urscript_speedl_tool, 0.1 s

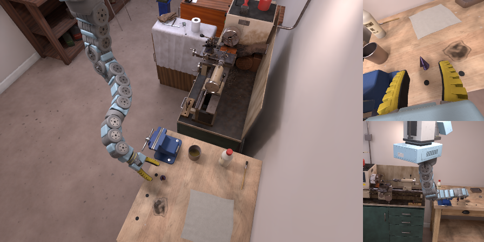R -147 1019 298, 71 64 -30, -38 0 -92, 66. Base. Camera 1117, 0 86 52, 100 0 0

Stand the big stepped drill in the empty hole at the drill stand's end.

speedl(in_tool([-0.031, -0.002, 0.099, -0.09, 0.00, 0.08]), a=5)
rq_move(79)
set_base([0.000, 0.000, 0.00])
